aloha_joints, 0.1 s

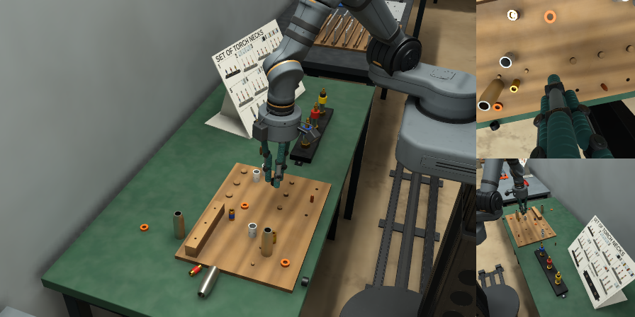R joints 14 -65 34 117 -8 33 11, 426 226 146, 1 2 -100, 52 -86 -1, 20. Torso joints 872. Base. Camera 165 1161 892, 29 -76 -58, -93 -36 0
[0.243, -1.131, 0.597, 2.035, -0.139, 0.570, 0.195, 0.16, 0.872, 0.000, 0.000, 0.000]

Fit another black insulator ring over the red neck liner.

[0.370, -1.145, 0.521, 2.172, -0.129, 0.512, 0.076, 0.00, 0.872, 0.000, 0.000, 0.000]
